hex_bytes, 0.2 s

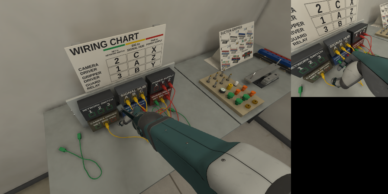R -93 499 308, -71 70 8, 40 31 86, 16, tips 15 25 125, 15 69 125, 6 43 74. Base. Head 53 49. Camera 698, 0 75 66, 100 0 0

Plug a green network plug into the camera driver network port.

7C975C9788507A2684D68800800800800800800800800800800800800800800
